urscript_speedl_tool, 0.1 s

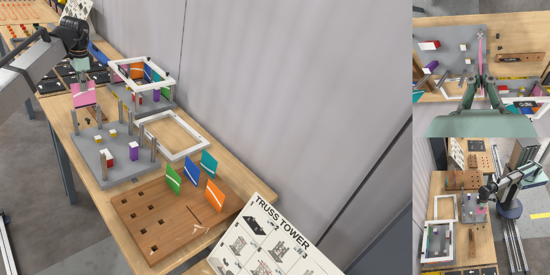R -402 581 971, 0 100 0, -62 0 79, 3. Base. Camera 805, 9 61 78, 99 -15 0

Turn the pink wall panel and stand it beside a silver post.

speedl(in_tool([0.000, 0.000, 0.023, 0.00, 0.00, 0.00]), a=5)
rq_move(254)
set_base([0.000, 0.000, 0.00])
